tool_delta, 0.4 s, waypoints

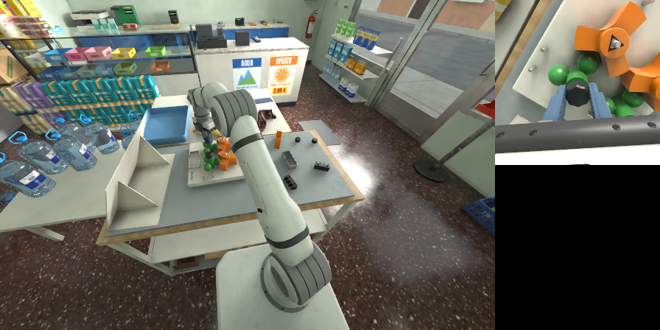R -206 550 672, 0 100 0, 80 0 -59, 31. Base. Camera 678, 0 74 67, 100 0 0

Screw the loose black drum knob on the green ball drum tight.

R499500500499500611487 B500500500
